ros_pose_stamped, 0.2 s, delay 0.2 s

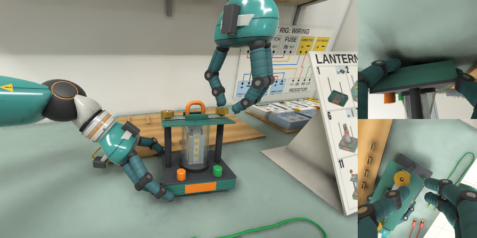R 411 -185 1003, 0 0 -100, -90 -44 0, 20, tips 0 -19 146, 12 18 146, -12 17 147. L 438 -62 843, -18 -70 -69, 97 -25 1, 86, tips 0 55 145, 12 -31 147, -12 -65 146. Base. Head -16 24. Camera 197 -25 1077, 88 -25 -41, -27 -96 0
right_pose: {position: {x: 0.4107, y: -0.1847, z: 1.0030}, orientation: {x: -0.849, y: 0.528, z: 0.002, w: 0.002}}
right_gripper: {position: 0.0200}
right_thumb: {thumb_x: 0.0000, thumb_y: -0.0195, thumb_z: 0.1456}
right_index: {index_x: 0.0115, index_y: 0.0177, index_z: 0.1464}
right_middle: {middle_x: -0.0115, middle_y: 0.0175, middle_z: 0.1468}
left_pose: {position: {x: 0.4381, y: -0.0618, z: 0.8435}, orientation: {x: 0.730, y: 0.561, z: -0.307, w: 0.242}}
left_gripper: {position: 0.0863}
left_thumb: {thumb_x: 0.0000, thumb_y: 0.0554, thumb_z: 0.1454}
left_index: {index_x: 0.0115, index_y: -0.0310, index_z: 0.1465}
left_middle: {middle_x: -0.0115, middle_y: -0.0651, middle_z: 0.1457}
base: {forward: 0.0000, left: 0.0000, turn_left: 0.000}
head: {pan: -0.278, tilt: 0.419}

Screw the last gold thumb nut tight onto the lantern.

right_pose: {position: {x: 0.4242, y: -0.1870, z: 1.0201}, orientation: {x: -0.606, y: 0.795, z: 0.015, w: -0.009}}
right_gripper: {position: 0.0343}
right_thumb: {thumb_x: 0.0000, thumb_y: -0.0263, thumb_z: 0.1456}
right_index: {index_x: 0.0115, index_y: 0.0253, index_z: 0.1464}
right_middle: {middle_x: -0.0115, middle_y: 0.0252, middle_z: 0.1468}
left_pose: {position: {x: 0.4360, y: -0.0631, z: 0.8435}, orientation: {x: 0.732, y: 0.557, z: -0.311, w: 0.237}}
left_gripper: {position: 0.0711}
left_thumb: {thumb_x: 0.0000, thumb_y: 0.0228, thumb_z: 0.1433}
left_index: {index_x: 0.0115, index_y: -0.0264, index_z: 0.1458}
left_middle: {middle_x: -0.0115, middle_y: -0.0172, middle_z: 0.1437}
head: {pan: -0.277, tilt: 0.418}
